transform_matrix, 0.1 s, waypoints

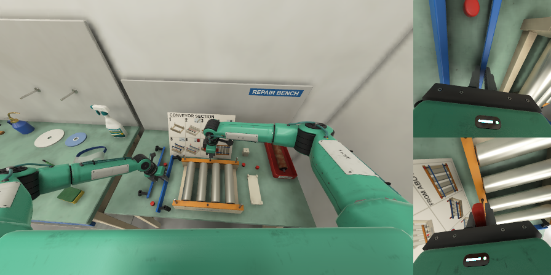R 571 -30 1015, 0 0 -100, -99 14 0, 15. L 481 243 882, -2 -37 -93, -7 -93 37, 11. Base. Camera 134 1 1674, 65 -1 -76, -1 -100 0
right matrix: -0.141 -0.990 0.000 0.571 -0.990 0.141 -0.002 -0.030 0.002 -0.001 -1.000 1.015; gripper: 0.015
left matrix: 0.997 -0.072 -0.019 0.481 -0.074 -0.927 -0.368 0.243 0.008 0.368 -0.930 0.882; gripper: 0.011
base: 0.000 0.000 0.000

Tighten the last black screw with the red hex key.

right matrix: -0.871 -0.492 0.003 0.569 -0.492 0.871 0.004 -0.028 -0.004 0.002 -1.000 1.015; gripper: 0.000
left matrix: 0.998 -0.068 -0.019 0.481 -0.070 -0.926 -0.372 0.242 0.008 0.372 -0.928 0.882; gripper: 0.000
base: 0.000 0.000 0.001
